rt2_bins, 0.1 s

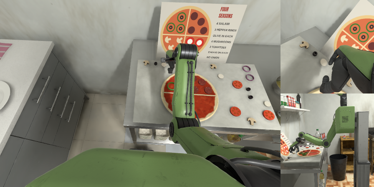R 595 -114 996, -5 1 -100, 99 12 -5, 22, tips 16 21 106, 17 72 107, 6 44 72, -10 40 65. Camera 114 4 1583, 47 3 -88, 7 -100 0

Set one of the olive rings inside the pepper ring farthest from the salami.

0 134 134 127 127 126 133 201 128 129 128 128 127 128 128 128 128 128 128 128
